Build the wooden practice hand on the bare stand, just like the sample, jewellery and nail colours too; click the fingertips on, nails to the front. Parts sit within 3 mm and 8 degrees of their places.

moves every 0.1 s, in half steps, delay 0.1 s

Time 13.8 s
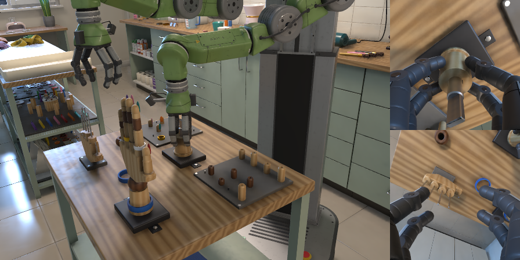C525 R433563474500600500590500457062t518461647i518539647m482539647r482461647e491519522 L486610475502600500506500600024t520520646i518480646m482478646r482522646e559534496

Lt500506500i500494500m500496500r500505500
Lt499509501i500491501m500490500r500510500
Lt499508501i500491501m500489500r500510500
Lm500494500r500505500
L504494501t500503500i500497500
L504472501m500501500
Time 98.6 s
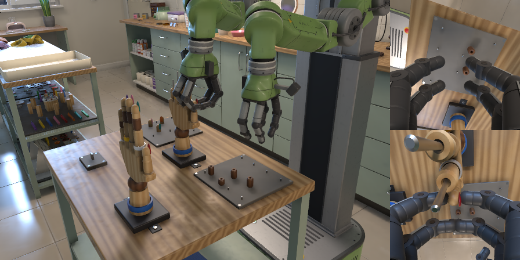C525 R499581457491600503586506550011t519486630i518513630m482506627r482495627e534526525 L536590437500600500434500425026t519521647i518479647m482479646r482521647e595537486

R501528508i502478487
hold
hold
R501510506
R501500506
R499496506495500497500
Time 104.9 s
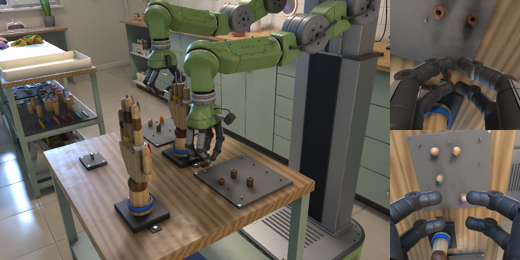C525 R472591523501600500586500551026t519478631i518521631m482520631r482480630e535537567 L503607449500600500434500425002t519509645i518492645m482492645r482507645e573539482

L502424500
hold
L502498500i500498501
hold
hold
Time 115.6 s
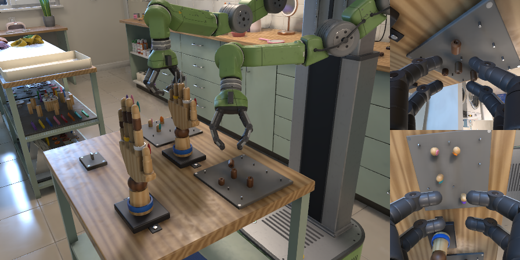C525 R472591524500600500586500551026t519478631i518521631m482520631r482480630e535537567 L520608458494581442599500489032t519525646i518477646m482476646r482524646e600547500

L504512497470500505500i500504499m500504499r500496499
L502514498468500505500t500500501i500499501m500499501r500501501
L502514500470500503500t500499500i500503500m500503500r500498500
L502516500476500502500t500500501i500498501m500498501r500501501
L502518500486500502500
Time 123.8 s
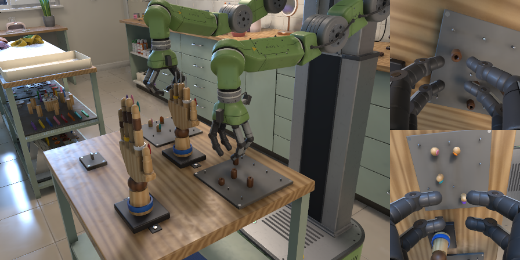C525 R472591524501600500586500551026t519478631i518521631m482520631r482480630e535537567 L520610455503600502569500428027t518521647i518479647m482479647r482521646e588542488

L501498504497520505500
L500498502
hold
hold
L502518500502498500500
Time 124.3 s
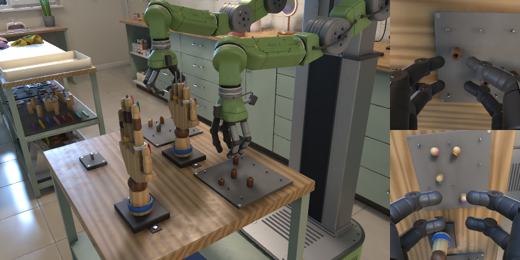C525 R472591524500600500586500551026t519478631i518521631m482520631r482480630e535537567 L520610456499600499555500416027t518521647i518479647m482479647r482521646e590543490

L502536498t500497500i500503499m500504499r500498500
L502538498t500492500i500506499m500506499r500492500
L502528500500500500500t500495500i500505500m500506500r500491500
L502516502t500495500i500504500m500505500r500496500
Lt500496500i500504500m500505500r500496500
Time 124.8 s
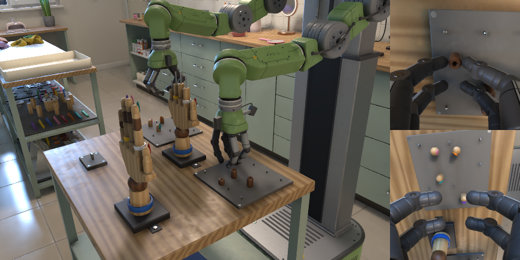C525 R472591523500600500586500551026t519478631i518521631m482520631r482480630e535537567 L520618455500600501556501417016t518515647i518484646m482484647r482514646e589545489

Li500505500m500504500
Lt500498499i500504499m500503499r500496499
Lt500497498i500506497m500505498r500495498
Lt500494498i500508497m500506498r500494498
Li500507498
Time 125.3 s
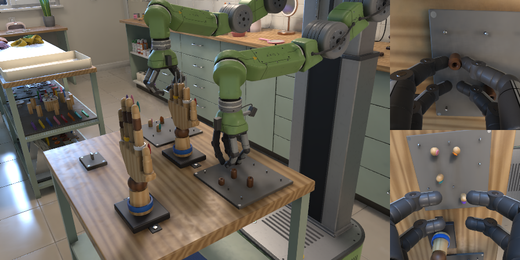C525 R472591524500600500586500551026t519478631i518521631m482520631r482480630e535537567 L520618456500600501556500417012t518514646i518486646m482490645r482509645e589545489

L502494500
L502476500t500495498
L502452502
L500420502
L500392502
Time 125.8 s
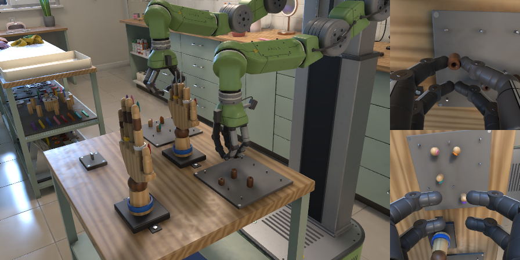C525 R472591524500600500586500551026t519478631i518521631m482520631r482480630e535537567 L520611455500600500556500417011t518513647i518485647m482493645r482507645e589544489

L498378502
L490374504502502498500
L474378512502518498500
L457382521500534498500
L444388529500540500500
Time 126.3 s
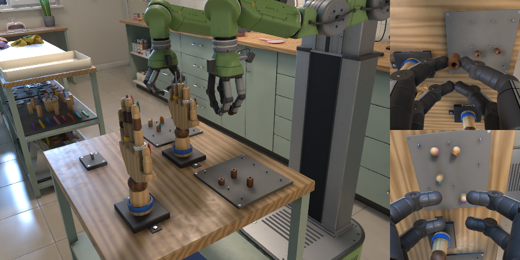C525 R472591524500600500586500551026t519478631i518521631m482520631r482480630e535537567 L515578457500600500548500412011t518513647i518485647m482493645r482507645e586530489

L436392534502544500500
L429400539500548500500
L422410546500548500500
L413432554502548500500e418450505
L408454559500548502500e415466511
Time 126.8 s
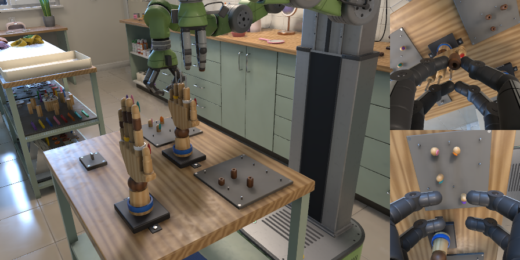C525 R472591524500600500586500551026t519478631i518521631m482520631r482480630e535537567 L496551468501600500506500400011t518513647i518485647m482493645r482507645e569512488

L423474552500538502500
L445488539500524502500
L475498520501512504500
hold
L504500499
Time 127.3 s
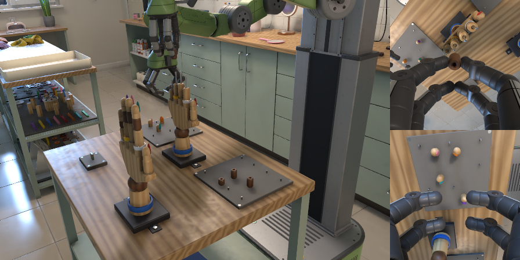C525 R472591524501600500586500551026t519478631i518521631m482520631r482480630e535538567 L480547478501600501480501402011t518513647i518485647m482493645r482507645e553505491

L504498497
L504502499
L502518500
L502534500
L504538499500500502500
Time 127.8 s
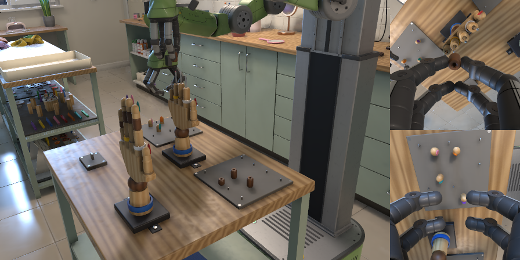C525 R472591524501600500586500551026t519478631i518521631m482520631r482480630e535538567 L480550478500600501480501402011t518513647i518485647m482493645r482507645e553507491

L506536499
L506536499
L504540501t500497499i500506498
L502538502t500499500i500502500m500501500r500499500
L502530502t500501500i500499500m500499500r500501500
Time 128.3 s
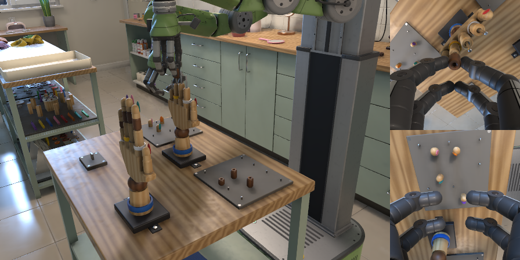C525 R472591524500600500586500551026t519478631i518521631m482520631r482480630e535538567 L480561478500600501480501402012t518513647i518485647m482493645r482507645e555515491

L502516500t500501500i500499500m500498500r500502500
R502500500500502500500 Lt500502500i500498500m500497500r500503500
R505504495500514500500 Lt500502500i500497500m500497500r500503500
R507510491500532500500 Lt500505500i500494500m500493501r500508501
R510518484500550500500 Lt500506500m500491501r500510501
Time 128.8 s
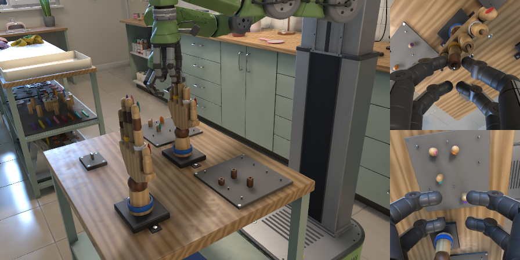C525 R472591523501600500590500544026t519478631i518521631m482520631r482480630e535538567 L480564478499600501480501402017t518516647i518482647m482490645r482510645e555518491

R511524480500564500500 Li500497499m500491501r500509501
R511526480500572500500 Lr500506501
R511526482500574502500 L504494499
R514528484500574500500e503514493 L504470499
R516530483500574500500e499504496 L509446491e495472493
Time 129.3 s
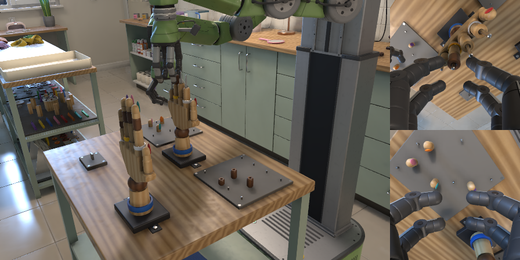C525 R475599518500600500598500482026t519478631i518521631m482520631r482480630e535544565 L480563478499600501480501402027t518521647i518479646m482480646r482520646e555518491

R518534483500574500500e503518493 L528436459m500499500e509460480
R516536485500574500500 L549446426
R513530490500574500500 L563482407
R511528494500568500500e500508498 L564524401e537516462
R508526497500550502500e500498500 L557566412e534540468
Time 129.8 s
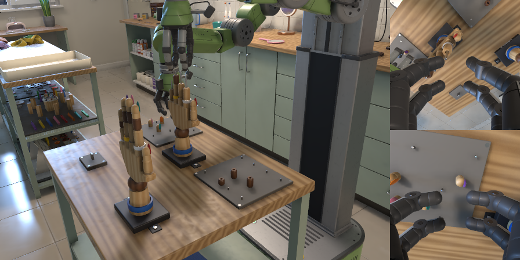C525 R478608514500600500564500423026t519478631i518521631m482520631r482480630e536549564 L491553461499600501480501402027t518521647i518479646m482479646r482520646e561512485

R508524499500530500500e502494500 L546592430e527562476
R504516501498514500500 L538610444498500498500
Re498522498 L533612450
Re495522497 L533614452
Re497514496 L531616455e511536492
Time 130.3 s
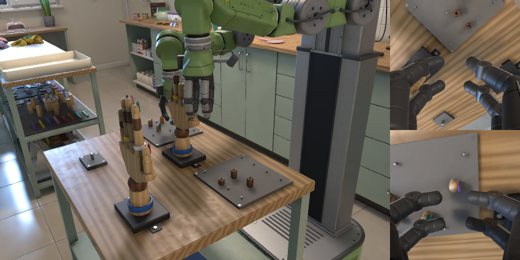C525 R479612514500600500547500412026t519478631i518521631m482520631r482480630e537550565 L502580443500600501480501402027t518521647i518479646m482479646r482520646e569527478

R502498500 L528616459
L525614466
L515594479
L507566493
L502534500
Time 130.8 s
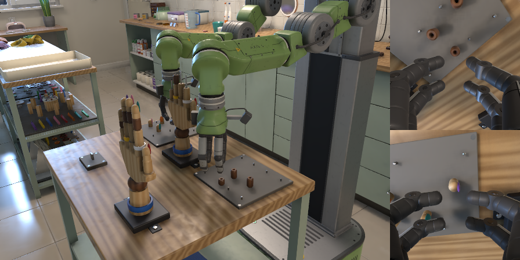C525 R479612513500600500547500412026t519478631i518521631m482520631r482480630e537551565 L507609434500600501480501402027t518521647i518479646m482479646r482520646e572538475

hold
L500498502498500500500
R502498502
R502502502
R502518502
